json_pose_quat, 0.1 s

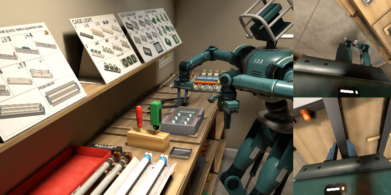R 384 -344 71, 11 5 -99, 85 -52 7, 29. L 370 277 141, -1 1 -100, 0 -100 -1, 0. Base. Camera 947 1518 675, -17 -94 -29, -98 19 -2
{"right": {"position": [0.384, -0.344, 0.071], "rotation": [0.007, 0.870, 0.489, 0.058], "gripper": 0.029}, "left": {"position": [0.370, 0.277, 0.141], "rotation": [0.003, -1.000, -0.002, 0.004], "gripper": 0.000}, "base": [0.000, 0.000, 0.000]}

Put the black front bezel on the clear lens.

{"right": {"position": [0.384, -0.344, 0.077], "rotation": [0.007, 0.870, 0.489, 0.059], "gripper": 0.000}}
